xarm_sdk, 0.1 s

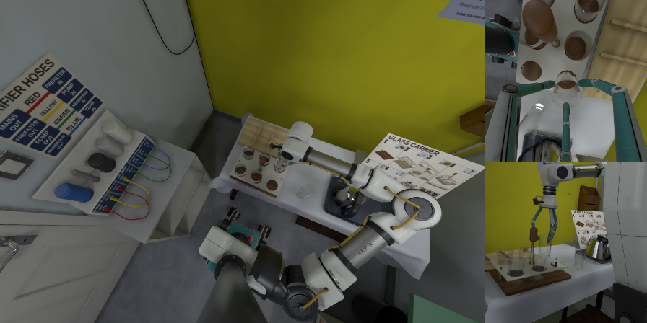R 517 -7 149, 0 0 -100, 98 -20 0, 56, tips 0 -33 199, 31 17 199, -29 17 199. Base. Camera 138 22 991, 31 18 -93, 48 -88 0
arm.set_servo_cartesian([516.6, -7.3, 149.4, 179.9, 0.0, 78.5])
arm.set_gripper_position(270)
arm.move_thumb(0.0, -33.2, 198.9)
arm.move_index(30.8, 17.5, 199.4)
arm.move_middle(-29.2, 17.2, 199.3)
base.move(0.0, 0.0, 0.0)

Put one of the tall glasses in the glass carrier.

arm.set_servo_cartesian([517.3, -7.4, 150.3, 179.9, 0.0, 78.5])
arm.set_gripper_position(275)
arm.move_thumb(0.0, -34.1, 198.9)
arm.move_index(31.9, 17.6, 199.4)
arm.move_middle(-30.4, 17.2, 199.4)
base.move(0.0, 0.1, 0.0)
